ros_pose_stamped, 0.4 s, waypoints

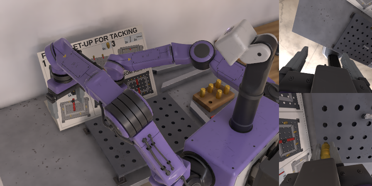R 610 -26 124, -1 -1 -100, -99 13 1, 24. L 519 276 375, 0 0 -100, 0 -100 0, 94. Base. Camera -244 767 1226, 50 -55 -66, -72 -69 3
right_pose: {position: {x: 0.6098, y: -0.0263, z: 0.1243}, orientation: {x: 0.660, y: -0.751, z: 0.000, w: 0.005}}
right_gripper: {position: 0.0244}
left_pose: {position: {x: 0.5189, y: 0.2757, z: 0.3755}, orientation: {x: -1.000, y: 0.000, z: -0.001, w: 0.000}}
left_gripper: {position: 0.0940}
base: {forward: 0.0000, left: 0.0000, turn_left: 0.000}

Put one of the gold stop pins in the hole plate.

right_pose: {position: {x: 0.6116, y: -0.0245, z: 0.1003}, orientation: {x: 0.660, y: -0.751, z: 0.002, w: 0.001}}
right_gripper: {position: 0.0000}
left_pose: {position: {x: 0.5184, y: 0.2753, z: 0.3758}, orientation: {x: -1.000, y: 0.000, z: -0.001, w: 0.000}}
